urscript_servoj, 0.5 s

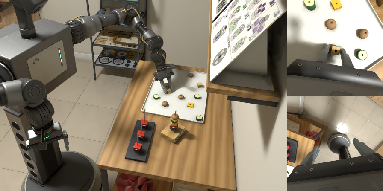R joints 131 47 -119 133 -73 21 -153, 403 -309 224, 0 0 -100, -57 -82 0, 110. L joints 94 76 -123 98 -29 0 -96, 528 504 25, 49 -24 -84, -44 -90 0, 38. Torso joints 779. Base. Camera 1005 -741 1053, -35 69 -63, 88 48 3
servoj([2.2810, 0.8207, -2.0753, 2.3152, -1.2828, 0.3701, -2.6754]) # right
rq_move(0) # right
servoj([1.6472, 1.3252, -2.1426, 1.7127, -0.5021, 0.0019, -1.6709]) # left
rq_move(167) # left
set_torso([0.779])
set_base([0.000, 0.000, 0.0000])

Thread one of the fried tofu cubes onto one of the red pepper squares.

servoj([1.6456, 1.3249, -2.1424, 1.7140, -0.4999, -0.0001, -1.6704]) # left
rq_move(255) # left
set_base([0.000, 0.000, 0.0004])
